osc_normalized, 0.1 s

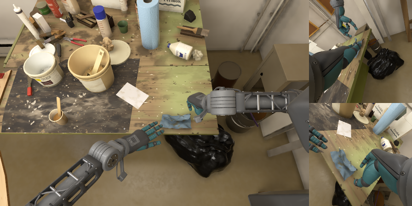R 430 36 886, -16 -4 -99, 94 29 -17, 29, tips 15 16 124, 15 77 125, 7 43 74, -10 40 66. L 345 266 838, 14 -4 -99, -49 87 -11, 30, tips 56 -104 74, 27 -144 96, 5 -153 102, -17 -145 97. Base. Camera 145 215 1587, 46 -3 -89, -13 -99 -4

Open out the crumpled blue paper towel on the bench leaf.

[-0.010, 0.021, -0.004, -0.004, 0.006, -0.075, 0.39, 0.000, 0.000, 0.000, 0.000, 0.000, 0.000, 0.000, 0.000, 0.000, 0.000, 0.000, 0.000, 0.000, -0.043, -0.045, -0.002, -0.001, 0.042, 0.39, 0.000, 0.000, 0.000, 0.000, 0.000, 0.000, 0.000, 0.000, 0.000, 0.000, 0.000, 0.000, 0.000, 0.000, 0.000]
